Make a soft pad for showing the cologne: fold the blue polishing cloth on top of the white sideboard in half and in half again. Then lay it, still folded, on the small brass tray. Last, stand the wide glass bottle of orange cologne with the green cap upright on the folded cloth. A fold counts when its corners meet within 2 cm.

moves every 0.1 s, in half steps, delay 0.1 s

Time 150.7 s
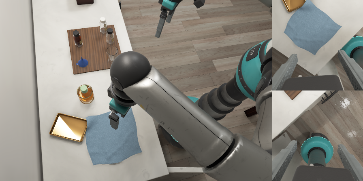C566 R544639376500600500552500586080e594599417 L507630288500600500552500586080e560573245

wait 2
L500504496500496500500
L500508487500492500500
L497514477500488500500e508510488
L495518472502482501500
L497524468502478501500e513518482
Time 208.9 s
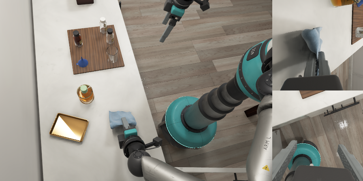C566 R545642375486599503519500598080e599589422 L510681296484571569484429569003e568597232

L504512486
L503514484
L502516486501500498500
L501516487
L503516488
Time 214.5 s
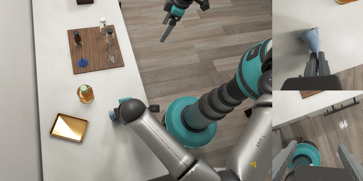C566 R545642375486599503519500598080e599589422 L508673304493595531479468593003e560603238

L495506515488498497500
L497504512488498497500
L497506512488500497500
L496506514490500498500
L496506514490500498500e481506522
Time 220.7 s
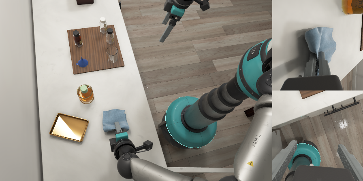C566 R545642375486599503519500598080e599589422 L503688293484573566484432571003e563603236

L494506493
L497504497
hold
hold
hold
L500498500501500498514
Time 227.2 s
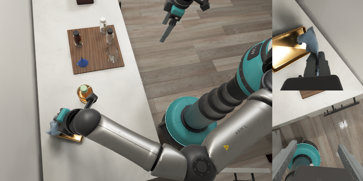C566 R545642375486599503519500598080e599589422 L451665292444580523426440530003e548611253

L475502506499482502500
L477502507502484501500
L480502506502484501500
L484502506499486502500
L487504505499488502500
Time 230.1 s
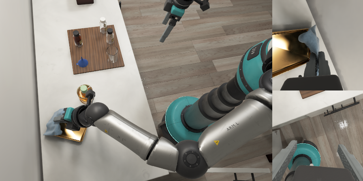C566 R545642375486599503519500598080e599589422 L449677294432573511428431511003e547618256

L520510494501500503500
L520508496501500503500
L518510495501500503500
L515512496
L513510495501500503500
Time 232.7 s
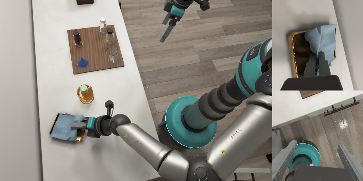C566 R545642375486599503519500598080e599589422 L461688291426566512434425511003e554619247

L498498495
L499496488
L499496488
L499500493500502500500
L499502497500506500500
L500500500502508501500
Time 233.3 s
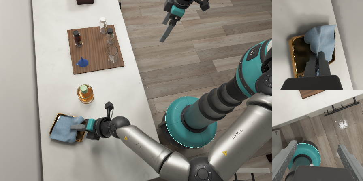C566 R545642375486599503519500598080e599589422 L461688289426567513434425512003e554618246

L500500500500510500500
L502502501500512500500
L502500501500512500500
L500498500500510500500
L500498500500510500500
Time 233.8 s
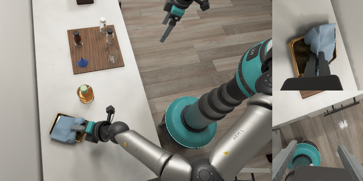C566 R545642375486599503519500598080e599589422 L461688289428567520436425518003e555616245

L502502501500508500500
L501502503500506500500
L501502503500506500500
hold
hold
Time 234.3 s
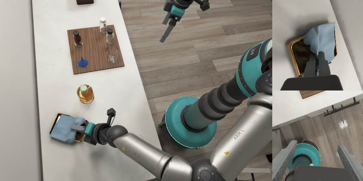C566 R545642375486599503519500598080e599589422 L461688289430567525437425523003e555616245

hold
L496494498
L495486498501498498500
L491482496499494497500
L487478499499494497500
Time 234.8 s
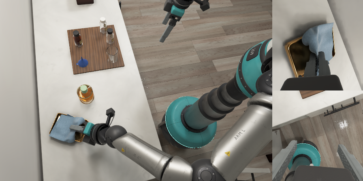C566 R545642375486599503519500598080e599589422 L461686289430567525437426522003e555615245

L487474499500494496500
L485472495500494496500
L484470493499492497500
L483470494499492497500
L481470493498492495500
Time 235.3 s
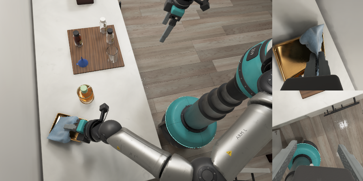C566 R545642375486599503519500598080e599589422 L457679288431570519433428518003e553613246

L478472490498492495500
L477474492500492496500
L477476492499492497500
L477478492499494497500
L477482494499494497500
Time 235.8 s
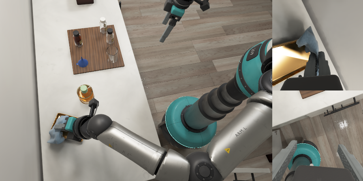C566 R545642375486599503519500598080e599589422 L451672286433573514429431514003e551612249

L475486493499492497500
L477488494
L481490493500496500500e486494516
L486494496500496500500
L492496498500496500500
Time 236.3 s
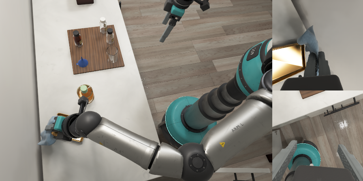C566 R545642375486599503519500598080e599589422 L445668284434574510427433511003e547612254

hold
hold
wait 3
L501506498
L501510498
L501512498
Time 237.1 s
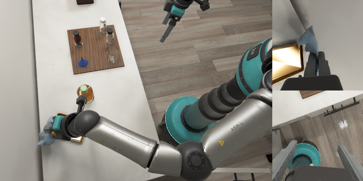C566 R545642375486599503519500598080e599589422 L444668284433574509427433510003e546612255

L503510499
L504514500501500503500
L505516498
L507516499
L507514499
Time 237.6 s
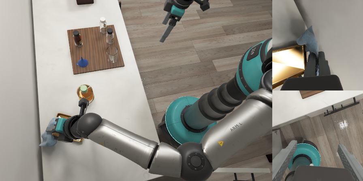C566 R545642375486599503519500598080e599589422 L445672284433573510427432510003e547613254

L508516502501500503500
L510516502
L512514503501500503500
L512514503
L513514506501500503500
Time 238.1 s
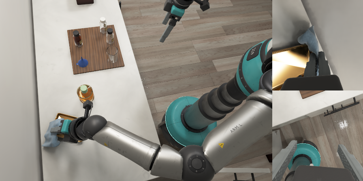C566 R545642375486599503519500598080e599589422 L448676284431572510429431510003e548614252

L515512505500500504500
L515512505500500504500
L515512505
L515512505501500503500
L517514506
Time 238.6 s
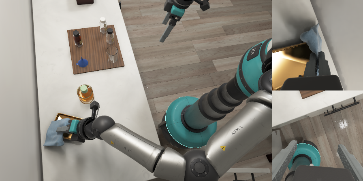C566 R545642375486599503519500598080e599589422 L452680285429570510431429510003e551615250

L517514506501500503500
L515514505
L514512502
L514512502499500502500
L514512502501500503500
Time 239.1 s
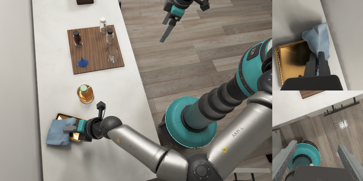C566 R545642375486599503519500598080e599589422 L456683286428569511432427509003e552616248

L514514504501500503500
L512512503
L510514502
L508512502
L506512501
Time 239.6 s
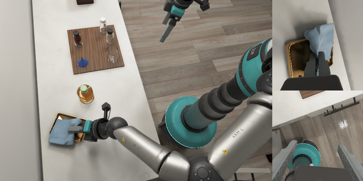C566 R545642375486599503519500598080e599589422 L459687287427567511433426509003e554617247

L506510501
L504506500
hold
L501502498
hold
hold
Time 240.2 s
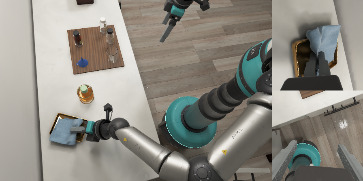C566 R545642375486599503519500598080e599589422 L461689287427567511433426510003e554617247

L500500500499502502500
L500498500499504502500
L500498500502508501500
L500500500502510501500
L501498498499510502500
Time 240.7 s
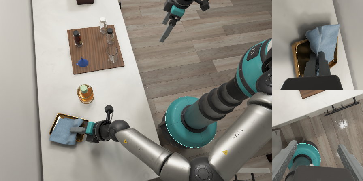C566 R545642375486599503519500598080e599589422 L461689287427567514434426512003e554617246

L500498500499508502500
L500498500500506500500
L500498500500506500500
L501500498
hold
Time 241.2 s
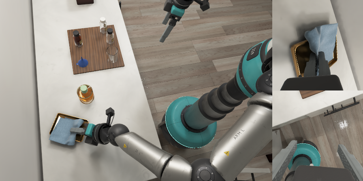C566 R545642375486599503519500598080e599589422 L461689287428566519436425517003e555616245

hold
hold
L500498500500502500515
L500494500501502498523
L501492498
L503492499
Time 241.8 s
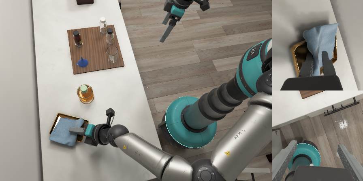C566 R545642375486599503519500598080e599589422 L461688287428567520435426517020e555615245

hold
L503498499
L507498499
L512494497
L515490496
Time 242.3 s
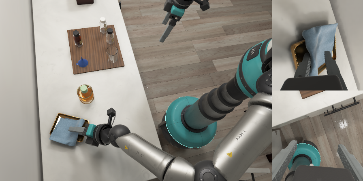C566 R545642375486599503519500598080e599589422 L463687286428567519435426518026e556614244

L517488497500500500504
L520486496
L521482497500502500503
L521476497
L521472498498502499503
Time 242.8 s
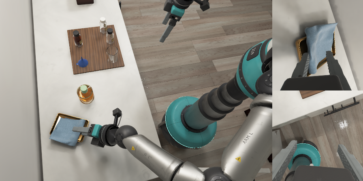C566 R545642375486599503519500598080e599589422 L468683285428567520436426518033e559610240

L518470499499504497500
L515470500501506498504
L513472500499506497500
L514472502499506497505
L515474505500508496500
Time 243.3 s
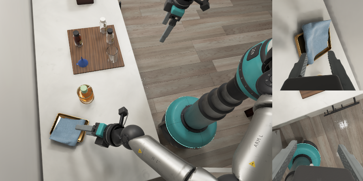C566 R545642375486599503519500598080e599589422 L472674285430568522435427521044e562603237

L515478505498510495503
L515480507497512497500
L513480506499512497500
L511482505499510497500
L508486506499508497500
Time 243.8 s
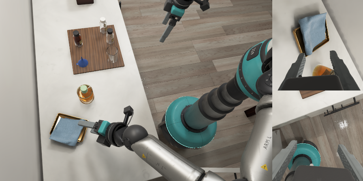C566 R545642375486599503519500598080e599589422 L476668286435571528435429529048e565598234

hold
L500498500501502498505
hold
L500500500
L500500500500500500497
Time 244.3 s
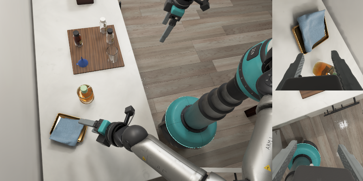C566 R545642375486599503519500598080e599589422 L477667287437572530435430531053e566597234

hold
L500500500
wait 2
L501502503495502502500
L502502505491506505504
L505502509489510506500
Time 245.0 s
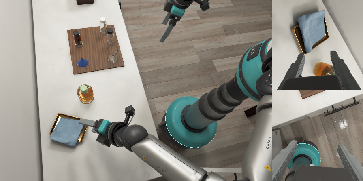C566 R545642375486599503519500598080e599589422 L477667287437572529436431532050e566597234

L507502510487512505505
L506500511486512507500
L503498512483514508500
L504500515481514507500
L506502516481514509505
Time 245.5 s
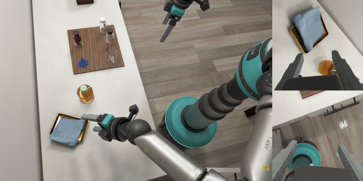C566 R545642375486599503519500598080e599589422 L478667290436572527445432548055e565598234

L507502519481516509500
L508502521481518509503
L506500520480518511500
L505500522478518510503
L505500522478518510500
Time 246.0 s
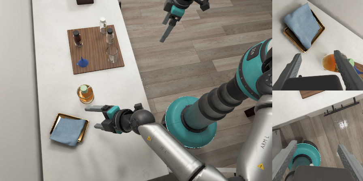C566 R545642375486599503519500598080e599589422 L480668295433571524459439568063e563600235

L504500524478518510503
L505500522477518512500
L507498523475520511500
L507502523476520509500
L505504527478518510504
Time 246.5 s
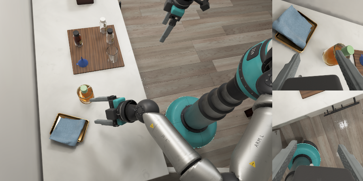C566 R545642375486599503519500598080e599589422 L482668301430569521479453586069e561604237

L503506528478518510500
L501506527478518510500
L501506527478518510500
L499506526480518511503
L498506528480516511500e484514517
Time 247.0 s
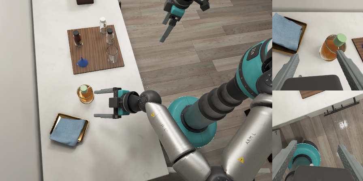C566 R545642375486599503519500598080e599589422 L483669309427566519499471596073e558609241

L500506529481516509500
L501506527483514508500
L501510522483514508503
L499508522484512506500
L500504520486512507500
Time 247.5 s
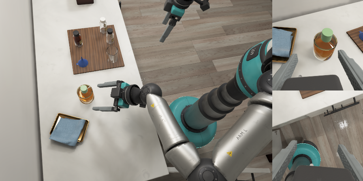C566 R545642375486599503519500598080e599589422 L483671316425563518515489598079e554613246

L501504518489510506500
R500500500 L501504516489508504500
hold
hold
L500500500
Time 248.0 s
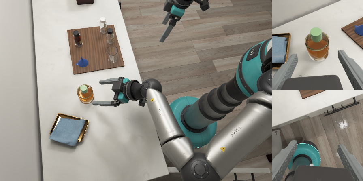C566 R545642375486599503519500598080e599589422 L483672320423562518523500597079e552616249

hold
hold
L493506501
L488512503
L482518505
L476520504
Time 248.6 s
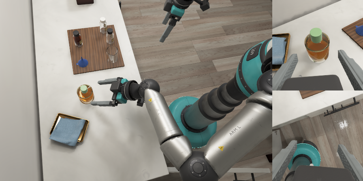C566 R545642375486599503519500598080e599589422 L481674321423562518523500597079e551617250

L473522507499502502500
L473522510
L473522510
L472520509
L473520505
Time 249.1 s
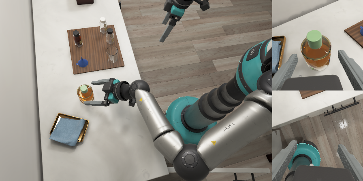C566 R545642375486599503519500598080e599589422 L473680323423561519524500597079e549621254

L476518504
L480518504
L483514503
L490508502
hold
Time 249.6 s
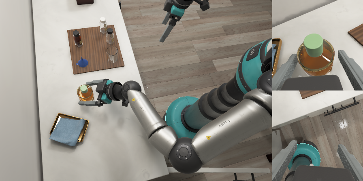C566 R545642375486599503519500598080e599589422 L468684324423561519524500597079e548625259

hold
hold
L500500500500500500494
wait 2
L500500500500500500494
hold
